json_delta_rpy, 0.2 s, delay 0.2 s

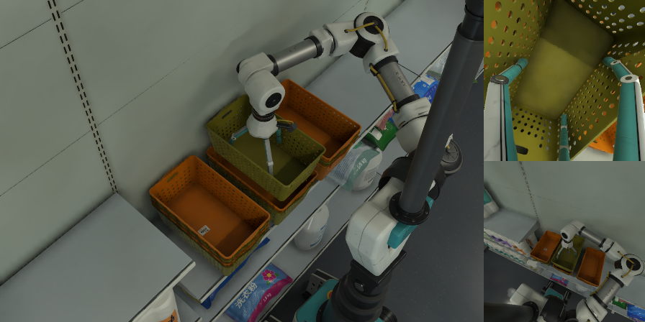R 443 24 192, 0 0 -100, -6 100 0, 175, tips 0 -91 201, 83 47 200, -83 47 200. Base. Camera -127 693 1443, 39 -41 -82, -70 -72 2

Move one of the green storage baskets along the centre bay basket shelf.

{"arm": {"position": {"x": 2.8, "y": -40.2, "z": 6.6}}}
